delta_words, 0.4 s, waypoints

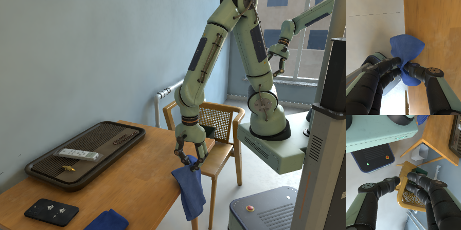R 520 391 1387, -43 86 -27, -90 -39 19, 16, tips 0 -19 176, 15 19 178, -15 19 178. L 47 567 808, 1 100 0, -89 1 46, 4, tips 0 12 177, 15 -14 178, -15 -16 178. Camera 1384, -1 41 91, 100 4 0

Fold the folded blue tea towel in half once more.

R down 1 tipaway 0 close 1t500500500i500500500m500500500 L left 50 down 10 away 20 tipaway 0 close 4t500489495i500508497m500509497
